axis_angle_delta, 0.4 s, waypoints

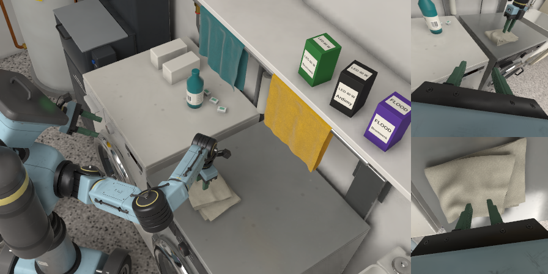R 180 -584 63, 0 0 -100, -70 -71 -1, 34. L 270 -170 148, 17 -88 -45, -99 -15 -7, 58. Camera -727 -746 1422, 63 11 -77, 21 -98 3

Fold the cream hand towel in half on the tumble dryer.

right position: 0.0 -0.2 -3.4; rotation: -0.99 0.10 0.02 0.5
left position: 0.0 0.0 0.0
